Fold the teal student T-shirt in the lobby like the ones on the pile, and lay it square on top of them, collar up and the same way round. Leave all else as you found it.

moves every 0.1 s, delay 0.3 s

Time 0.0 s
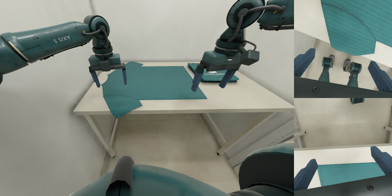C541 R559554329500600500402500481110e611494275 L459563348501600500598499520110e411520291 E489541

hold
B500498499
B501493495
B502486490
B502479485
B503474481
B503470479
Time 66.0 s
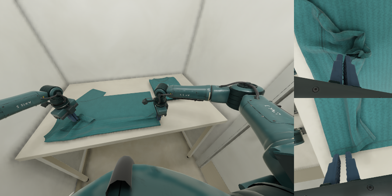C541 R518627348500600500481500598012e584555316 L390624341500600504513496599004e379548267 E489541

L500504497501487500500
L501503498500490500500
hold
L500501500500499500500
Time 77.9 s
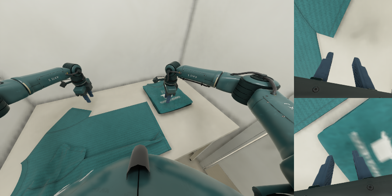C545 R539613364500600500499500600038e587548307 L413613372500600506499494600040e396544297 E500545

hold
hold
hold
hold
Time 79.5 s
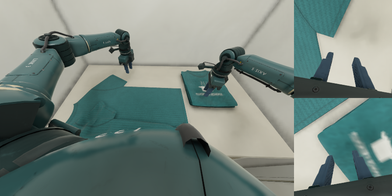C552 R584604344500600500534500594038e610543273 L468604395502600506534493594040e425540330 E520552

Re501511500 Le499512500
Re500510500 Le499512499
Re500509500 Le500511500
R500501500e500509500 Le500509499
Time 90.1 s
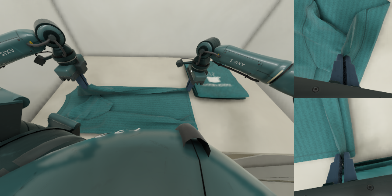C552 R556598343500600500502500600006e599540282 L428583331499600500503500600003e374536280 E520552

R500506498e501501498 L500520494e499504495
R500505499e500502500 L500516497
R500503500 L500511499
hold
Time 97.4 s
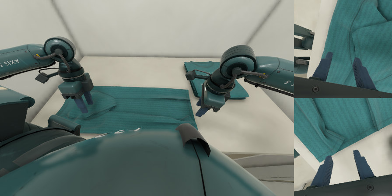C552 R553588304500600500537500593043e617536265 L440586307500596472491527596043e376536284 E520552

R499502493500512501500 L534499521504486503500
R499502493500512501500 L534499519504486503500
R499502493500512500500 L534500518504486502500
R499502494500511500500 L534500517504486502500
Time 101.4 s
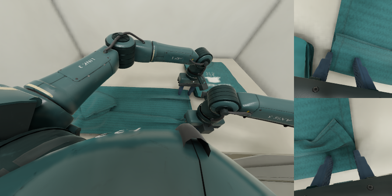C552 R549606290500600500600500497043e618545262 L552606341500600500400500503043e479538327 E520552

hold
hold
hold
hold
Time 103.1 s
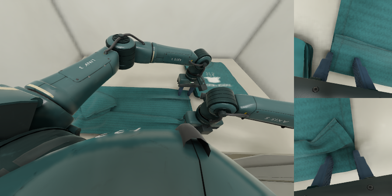C552 R549607290501600500600499497041e618546263 L552607341500600500400500503042e480539327 E520552

R500503500500500500496 L499504500500500500495
R498503500 L498504500
R497503500500500500494 L497504500500500501490
R497503500 L496504500
R497503500499500501494 L496504500500500501495
R496503500 L495504500
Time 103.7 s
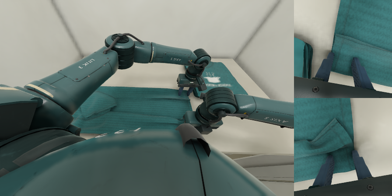C552 R548607290501600501600499497032e618546263 L552607341501600500400501503031e479538328 E520552

R497504500500500500493 L495504500500500500494
R497503500 L495505500
R496503500500500500494 L496504501499500501493
R496503500 L496504501
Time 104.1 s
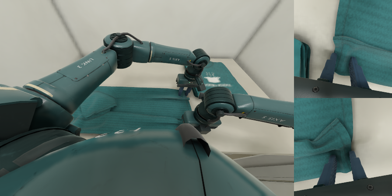C552 R547607290501600501600499497021e617547264 L550607341501600501400501503021e477538329 E520552

R496503500499500501492 L495505500500500501492
R494503500499500501492 L492505500500499501492
R494503500500500500495 L493504500500500501495
R497503500500500500495 L495504501500500501495
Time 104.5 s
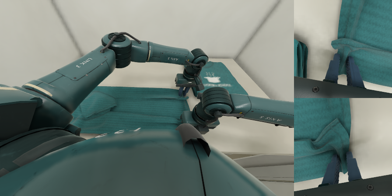C552 R545607290501600501600500497009e616547265 L549607341501600500400501503009e476538329 E520552

hold
hold
hold
hold
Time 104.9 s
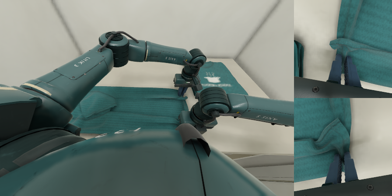C552 R544607290501600501600499498008e615547267 L547607341501600500400501503008e474538330 E520552

R500499500 L499501500
R500494500 L499496500
R501487500 L500487501
R501480500 L501480501
R501476500 L502476500
R502475500 L502475500
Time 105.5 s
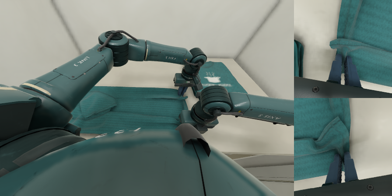C552 R544604290500600500600500497008e615546266 L547604341500600500400500503008e474536329 E520552

R502474500499500501500 L502474500499500501500
R502474500 L502474500
R503474500 L502473500500501500500
R503474500500501499500 L502473500500500499500
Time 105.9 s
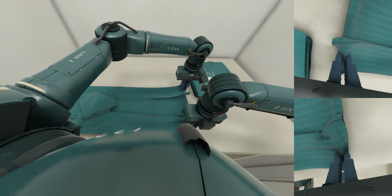C552 R544593290500600500600500498007e616540266 L548594341500600500400500502008e474531329 E520552

R503473500500501498500 L503473500500500499500
R503473500 L504473500500500498500
R503473500499500499500 L503474500
R504473500499500498500 L503473500500500499500
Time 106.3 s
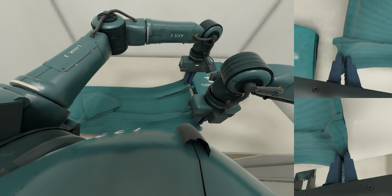C552 R546581290501600500600499496007e616534266 L549582341500600500400500503008e475525328 E520552

R503473500500499498500e498479499 L503473499500500499500
R503473500e497476497 L503472500500500498500
R502473500500500498500e499473495 L503473500
R502473500e497475496 L502473500500500499500
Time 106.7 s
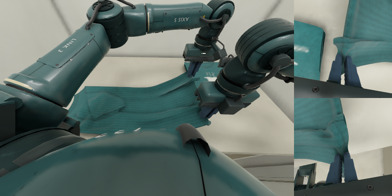C552 R547569290503600499600497497007e616526266 L550570341502600499400502503008e475520327 E520552

R501474500500500498500e496476496 L501473500500500498500
R500473500e495474494 L501473500
R500473500500500498500e494476495 L500472500500500498500
R500473500e492476495 L500472500
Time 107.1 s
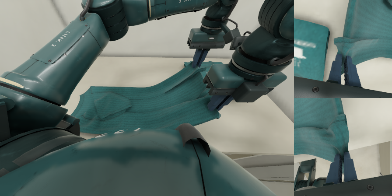C552 R548557290505600500600495497006e614515264 L551558341505600499400505503008e476514325 E520552

R499473500499500498500e492474493 L499472501500500498500
R499473500e491473491 L499473500
R498474500500500499500e491474490 L498474500500500499500
R498476500500500499500e491476490 L498476500500500499500
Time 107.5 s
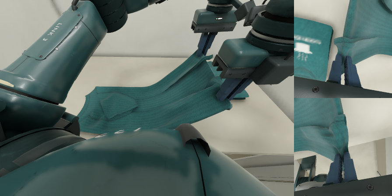C552 R548545290508600499600492497006e611504261 L551545341507600499400507503008e476509323 E520552

R498482500500500499500e492481492 L499482500500500498500
R499488500500500499500e494487494 L499488500
R500494500e497494497 L499494500
Re499498499
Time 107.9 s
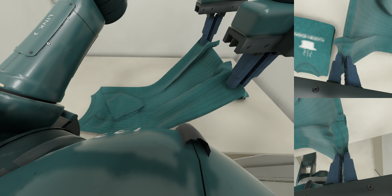C552 R547535290509600499600491497006e608494257 L550535341510600499400510503008e477504321 E520552

hold
hold
hold
hold
hold
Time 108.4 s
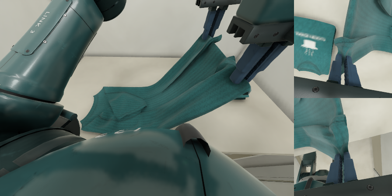C552 R547533290510600499599490497006e607492256 L550534341510600499401510503008e477503321 E520552

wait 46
R494500501 L495500500
R488500501500500499500 L488500501500500499500
R479500501500500498500 L479501502500500498500
R473501502500500498500 L473501502500500498500
R469502502500500498500 L469502501500500498500
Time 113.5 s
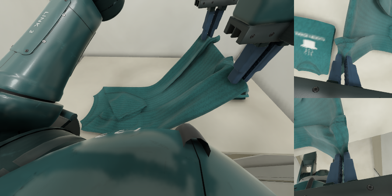C552 R545534290510599499599490497006e606492257 L549534341510599499401510503008e476503321 E520552

R467503502501500497500 L467502501499500498500
R466503502501500497500 L466503502499501498500
R466504502500500498500 L466503502500500497500
R467504502500500499500 L466504502500500498500
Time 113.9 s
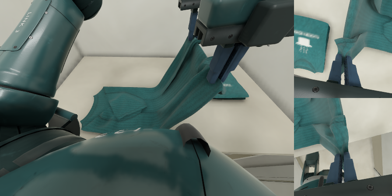C552 R533534291514599499599486497006e597488263 L537534342514599500401514503008e462504326 E520552

R467504502500500499500 L467504502
R466505502 L467505502
R466506502 L467506502
R467507502 L466507502
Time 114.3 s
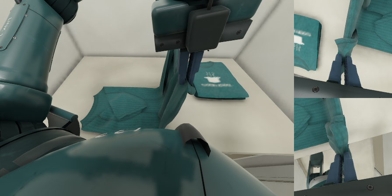C552 R517536292517598500598483497006e579484271 L520536343517599500401517503007e442508329 E520552

R467508502 L467508502500500500500
R469509503 L469508503
R472508502 L472508502
R478507501 L478507502499500500500
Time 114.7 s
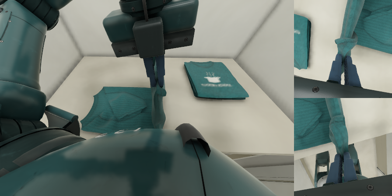C552 R502539292518598499598482497006e565484275 L505539344517599500402517503007e428512327 E520552

R485505501 L485504501
R493502501 L493502500
L498500500
R500500500
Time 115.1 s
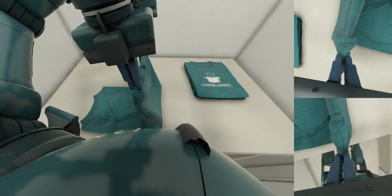C552 R492542293518598500598482497006e556485277 L496542345518598499402518503007e419515325 E520552

hold
hold
hold
hold
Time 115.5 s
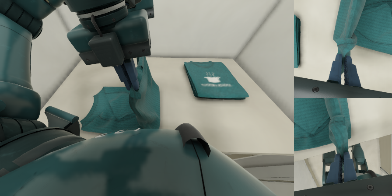C552 R491542293517599500598483497006e555486277 L495542345517598499402517503007e419516325 E520552

L501500500
R502500500 L502500500 B499500502
R503500501 L504500501500501500500 B499500504
R504500501500501500500 L506500501500502500500 B499501506
R506500502500502500500 L509500501500502500500 B498501508
R507500502500502500500 L511500502500502500500 B498502510
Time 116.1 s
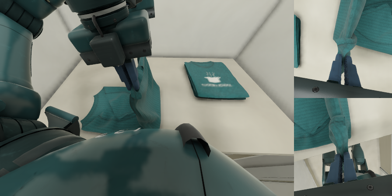C552 R492542293517599500598483497006e556486277 L496542345517598499402517503007e419515326 E520552

R509500501500502500500 L513500501501502500500 B497502513
R510500502500503500500 L515500502501503500500 B497502515
R511500503500504500500 L516500502500503500500 B497502516
R512499503500504500500 L519500501500503500500 B497503517
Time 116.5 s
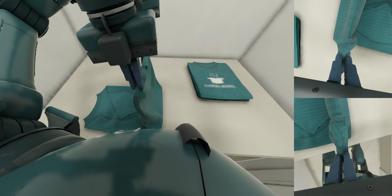C552 R495542294517599499598483494006e558486277 L500542346517598499402517506007e423515327 E520552

R513500502500503499500 L520501502500504500500 B496503519
R514500502500504499500 L521500501500504500500 B495503520
R515499502500504500500 L522499501500504500500 B495503521
R516500502500504500500e513497495 L524500501500505499500e521494501 B496503522
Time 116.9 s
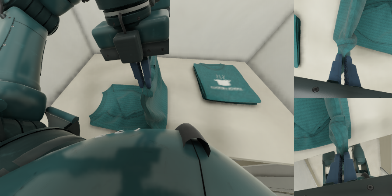C552 R500542295517598498598483489006e563485276 L509542346517599498402517512007e431514329 E520552

R516500502500505500500 L524501501500505499500e521495501 B496504523
R516499502500505500500 L524499500501504500500 B495504524
R516500501500504500500 L524499499501504500500 B495504524
R517500501500504500500 L525499498500505500500 B495503523
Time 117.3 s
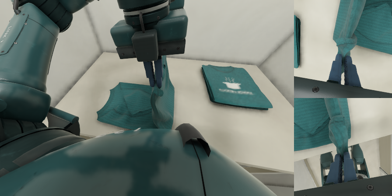C552 R507542296517598497597483482006e569485274 L519542347517598497403517518007e441512330 E520552

R517500501500505500500 L524500499500505500500 B495503523
R516500501500505500500 L524500498500504500500 B495503523
R515500500500504499500 L523500497500504500500 B495504523
R515500500500504499500 L522500498500504499500 B496504522
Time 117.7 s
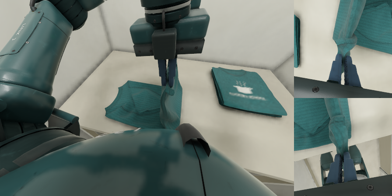C552 R515542297517599496595483475006e576485273 L530542346516599496405517525007e452511330 E520552

R514500500500504500500 L521500498500504499500 B496503521
R513500500500504500500 L520500497501504500500 B496502519
R513500499500504500500 L519500496501504501500 B496502518
R512499499500503500500 L517500497500503500500 B496503516
